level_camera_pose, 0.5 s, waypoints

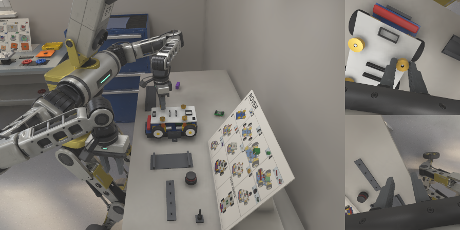R -192 569 509, 0 100 -1, -99 0 16, 32. L -65 641 951, 0 100 0, -24 0 97, 24. Base. Camera 753, -2 59 81, 100 3 0
R452642377500600499401500516032 L484660488500600500476500597024 B500500500

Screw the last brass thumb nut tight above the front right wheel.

L484660488500600500578500563000
